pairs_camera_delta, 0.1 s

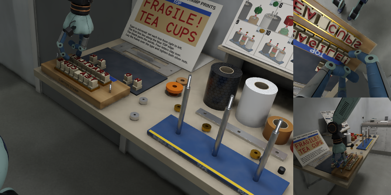R -234 -136 1100, -19 85 49, -77 -44 46, 39, tips 0 28 102, 24 13 146, -23 13 146. Base. Camera 589, 11 -82 -56

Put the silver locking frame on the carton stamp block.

position x=+1 y=-4 z=-3 grip=-1 thumb thumb_x=+0 thumb_y=+0 thumb_z=+0 index index_x=+0 index_y=+0 index_z=+0 middle middle_x=+0 middle_y=+0 middle_z=+0
